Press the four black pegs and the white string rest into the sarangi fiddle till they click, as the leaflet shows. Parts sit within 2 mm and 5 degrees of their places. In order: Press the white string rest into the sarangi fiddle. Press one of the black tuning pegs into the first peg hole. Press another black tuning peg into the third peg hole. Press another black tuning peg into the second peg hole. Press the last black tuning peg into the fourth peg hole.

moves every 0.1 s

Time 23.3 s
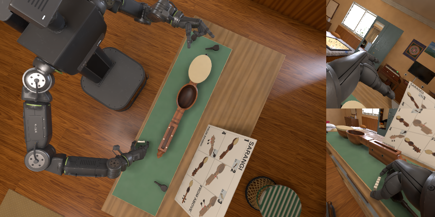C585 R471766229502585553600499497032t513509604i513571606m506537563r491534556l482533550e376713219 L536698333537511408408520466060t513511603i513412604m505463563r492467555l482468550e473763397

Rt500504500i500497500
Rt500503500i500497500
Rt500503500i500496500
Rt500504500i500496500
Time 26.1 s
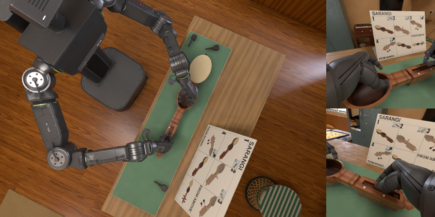C585 R505746238523585548590500457000t513532604i514545606m506537562r492534556l482533550e398711221 L524744277473576441409500542019t513483604i513439605m505463563r492467555l482468550e495747377

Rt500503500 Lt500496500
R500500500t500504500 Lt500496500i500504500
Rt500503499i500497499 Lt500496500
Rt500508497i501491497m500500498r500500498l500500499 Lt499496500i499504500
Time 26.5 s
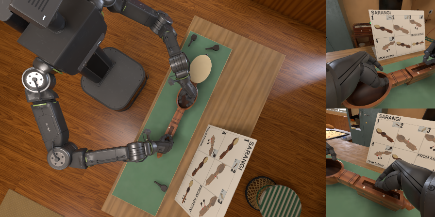C585 R505746238523585548590500457000t513534604i514544605m506537562r492534556l482533550e399711221 L524744277472577442410500543012t513479604i513444605m505463563r492467555l482468550e495747377

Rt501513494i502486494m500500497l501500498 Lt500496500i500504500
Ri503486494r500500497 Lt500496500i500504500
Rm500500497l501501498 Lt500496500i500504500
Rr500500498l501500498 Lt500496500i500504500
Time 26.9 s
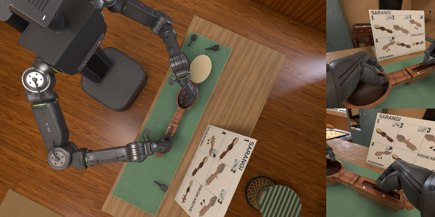C585 R505746238523585548590500457000t511535603i514542605m506537559r492534553l483533547e399711221 L524744277472577442410500543005t513474604i513448605m505463563r492467555l482468550e495747377

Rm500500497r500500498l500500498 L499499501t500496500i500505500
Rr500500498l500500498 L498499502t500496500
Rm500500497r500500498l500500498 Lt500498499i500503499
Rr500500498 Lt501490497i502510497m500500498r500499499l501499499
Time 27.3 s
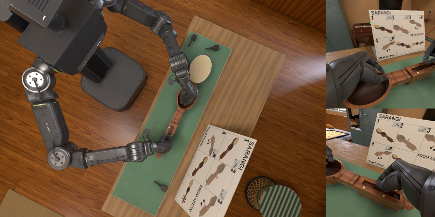C585 R505746238523585548590500457000t511535603i514542605m506537555r492533550l482533545e399711221 L524744277472577442410500543000t513470604i514454605m505463563r492467555l482468550e495747377

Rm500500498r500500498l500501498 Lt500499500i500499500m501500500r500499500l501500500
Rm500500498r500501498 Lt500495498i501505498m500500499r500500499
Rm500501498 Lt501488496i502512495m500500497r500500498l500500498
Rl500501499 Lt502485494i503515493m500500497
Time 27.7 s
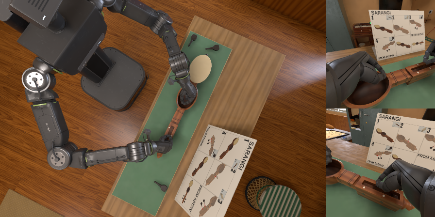C585 R505746238523585548590500457000t511535603i514542605m506538553r492534548l482534543e399711221 L524744277472577442410500543000t513465603i515457604m505463560r492466554l482467548e495747377

R501499500499500499500t503510496i502489495l500501500 Li502513494m500500497r500500498l501500498
R504499497498501496500t502498500i500503500m500499503r500500502l500500501 Lt500504501i500496501m500500503r500500502l500500502
R511499491497502493500t502480502i499520502m500500505r500499505l501499504 Lt500498500i500502500m500500503r500500502l500500502
R522500481497502493500t501475501i498528501m500498507l501498506 Lt501492497i501507497m500500499r500500499l500499499
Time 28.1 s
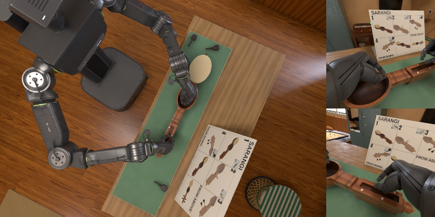C585 R507746236527585546590495456008t513525605i513554606m506537557r492533551l482534546e399712221 L524744277472577442410500543000t513466603i514456604m505463561r492466555l482467549e495747377

R530500473t500477500i499524500m500499504 Li501509497l501500498
R533500471500500501500m499500504r500500502l500499503 Lt500503501i499496501m500500502r500500501l500500501
R529500476502499506500m499500503 Lr500500502l500500501
R519499485503499506500r499500502 Ll500500502
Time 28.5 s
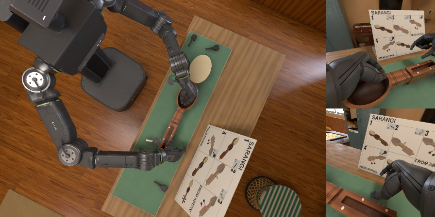C585 R517746227526585547590497457034t512507604i513572606m505536562r492533554l482532550e408713224 L524744277472577442410500543000t513468604i514453605m505464562r492466555l482467549e495747377

R510498493502499504500m500500501 Lr500500501
hold
R500499500500500501500
hold
hold
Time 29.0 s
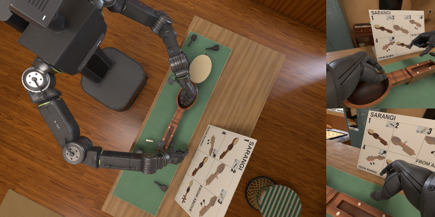C585 R519746226523585548590500457035t512507604i513572606m505536562r491533555l482532550e413712226 L524744277472577442410500543000t513468604i514453605m505463563r492466555l482467550e495747377

hold
hold
R495499500498501496500t500499500i500501500
R489498500495501492500
R476498500490502484500
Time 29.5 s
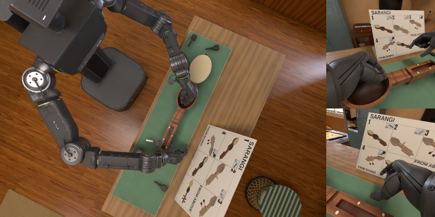C585 R517746226527585545590494456036t512506604i513573606m505536562r491533555l482532550e411712225 L524744277472576442410500543000t513468604i514453605m505463563r492466555l482467550e495747377

R463498501485502477500
R446498502483500474500
R434498503484497476500
R427502503489491487500
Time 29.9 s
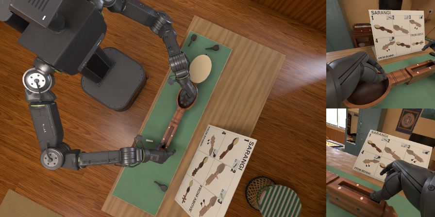C585 R502746225549582529584464459036t512506604i513573606m505536562r491533555l482532550e389716220 L523744277472576442410500543000t513468604i514453605m505463563r492466555l482467550e495747377

R427508502495487500500
R436517500503484514500
R448522498510483523500
R463523499514483526500
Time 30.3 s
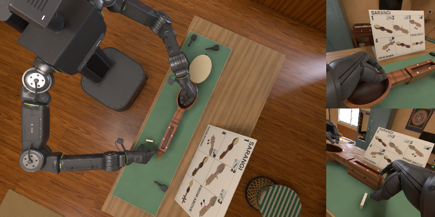C585 R482752225533587538593477472036t512506604i513573606m505537562r491533555l482532550e372710219 L523744277472577442410500543000t513468604i514453605m505463563r492466555l482467550e495747377

R475521500515484524500
R486514502512487518500 L500499501
R492509502508492512500
hold
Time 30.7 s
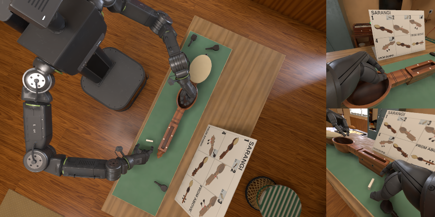C585 R477757225511585552599498483036t512506604i513573606m505537562r491533555l482532550e376711219 L524744277472577442410500543000t513468604i514453605m505463563r492466555l482467550e495747377

hold
hold
R500499501
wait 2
R500499502496500501500
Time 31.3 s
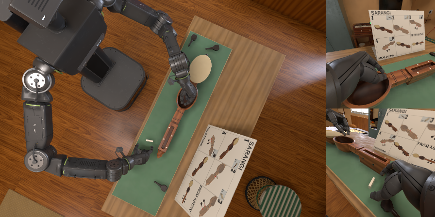C585 R476757225509585552599500484036t512506604i513573606m505537562r491533555l482532550e376711219 L524744277472577442410500543000t513468604i514453605m505463563r492466555l482467550e495747377

R501499504490500502500
R502498507481500504500
R504498510472499505500e508484497
R505498513465499506500
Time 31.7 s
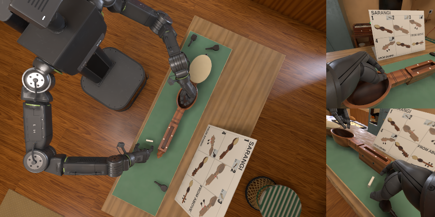C585 R477757226505592538599501484036t512506604i513573606m505537562r491533555l482532550e377709218 L524744277472577442410500543000t513468604i514453605m505463563r492466555l482467550e495747377

R506498514460500506500
R506498514458500506500
R507497514456500506500
R508498514456500506500
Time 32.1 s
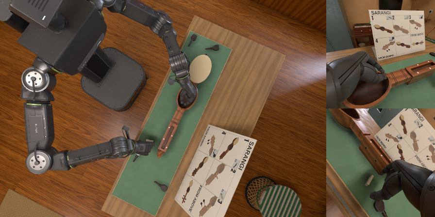C585 R478757229498600496599502484036t512506604i513573606m505537562r491533555l482532550e383705218 L524744277472577442410500543000t513468604i514453605m505463563r492466555l482467550e495747377

R507500514456500506500
R507501513456500505500e546503508
R507503514458500505500e555486511
R506504513464500505500e562460514
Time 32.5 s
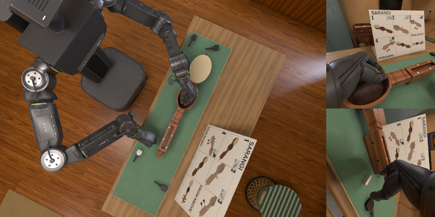C585 R480758231491587451599501483036t512506604i513573606m505537562r491533555l482532550e396705219 L524744277472577442410500543000t513468604i514453605m505463563r492466555l482467550e495747377

R504504509470500504500e563438520
R500501503479500503500e549444520
R498499498e531461516
hold
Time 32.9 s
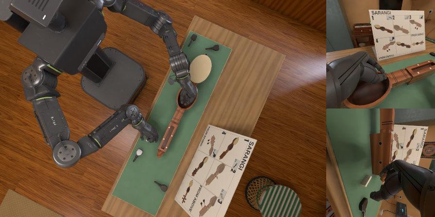C585 R482759233489571430599499484036t512506604i513573606m505537562r491533555l482532550e413689225 L524744278472576442410500543000t513468604i514453605m505463563r492466555l482467550e495747377

R498499498498501501500
hold
hold
hold
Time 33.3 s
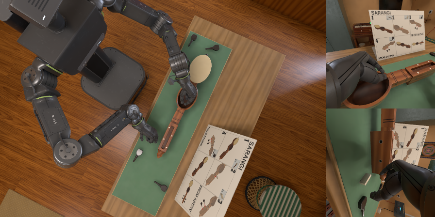C585 R481758232488569429599500483036t512506604i513573606m505537562r491533555l482532550e414687226 L524744277472576442410500543000t513468604i514453605m505463563r492466555l482467550e495747377

R500503502
R500509502
R500516501
R500522500t500504500i500498500
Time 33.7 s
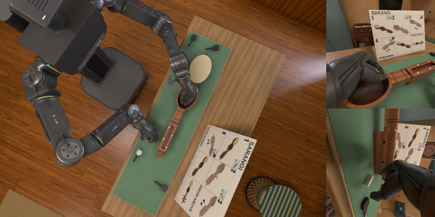C585 R482762232488569429599500483036t512506604i513573606m505537562r491533555l482532550e415689226 L524744277472576442410500543000t513468604i514453605m505463563r492466555l482467550e495747377

R500522499t500506500i500496500
R499519499i500496500
R499512499t500505500i500495500
Ri500496500
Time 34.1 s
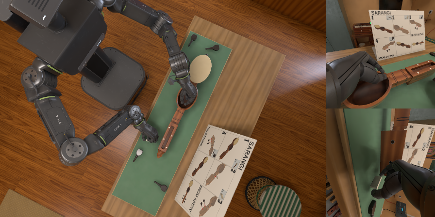C585 R482767232488569429599500483027t512513604i513567606m505537562r491533555l482532550e416693226 L524744277472576442410500543000t513468604i514453605m505463563r492466555l482467550e495747377

Rt500504500i500495500
R499501500t500503500i500495500
R499500500t500504500i500495500
Rt500504500i500494500
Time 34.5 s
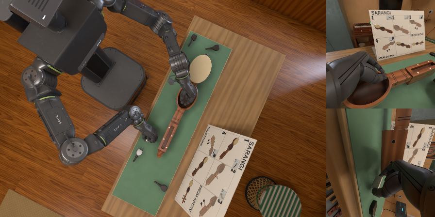C585 R482768232488569429599500483021t512516604i513562606m505536562r491533555l482532550e416693226 L524744277472576442410500543000t513468604i514453605m505463563r492466555l482467550e495747377

Rt500499500i500498500
Rt501505499i501493498m500500499r500501500
Rt501511498i501488497m500500497r500500498l500500498
Rt501515497i501487497
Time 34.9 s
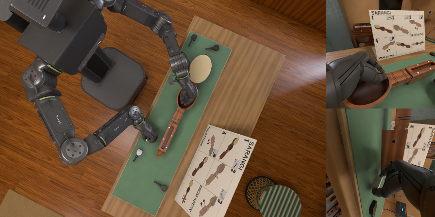C585 R482768232488569429599500483020t513516604i513560605m505537560r491533554l482533549e416693226 L524744277472576442410500543000t513468604i514453605m505463563r492466555l482467550e495747377

Rm500500497r500500498l501500498
R499497501503500500500t501515497i502487497m500500497r500500498l501501498
R499494500506500500500i502486497r500500498e494491497
R499490499513499500500m500500497r500500498l500500498
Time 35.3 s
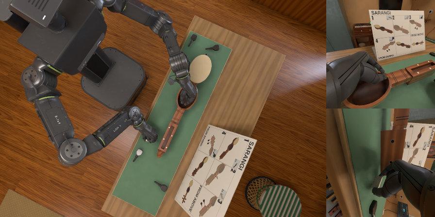C585 R481767232488572432599501483019t513517604i513560605m505537557r492533552l483533547e415693226 L524744277472576442410500543000t513468604i514453605m505463563r492466555l482467550e495747377

R498488498519498500500
R497488498527497501500m500500498r500500498l500500498
R495490497533496501500m500500498r500501498
R495493497537495501500
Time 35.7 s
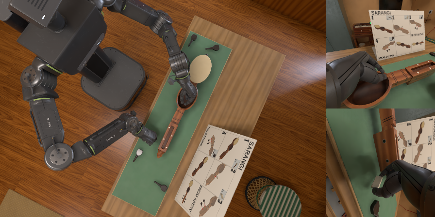C585 R480765232488588454599507487019t512517604i513560605m505537554r492534549l482533545e406689222 L524744277472576442410500543000t513468604i514453605m505463563r492466555l482467550e495746377

R494495497539495500500
R495496497539495499500m500501499r500501498l500501499
R495497496540495499500
R496498496540496498500
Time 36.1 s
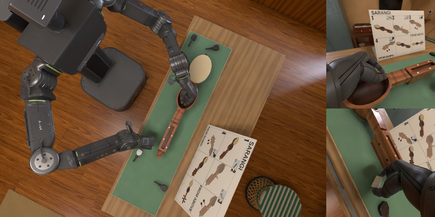C585 R479765232489599494599511497019t512517604i513560605m505538553r492535547l482534544e394688219 L524744277472576442410500543000t513468604i514453605m505463563r492466555l482467550e495746377

R497499495540496497500
R497501495539496496500
R497503495539496495500
R496504496538496495500
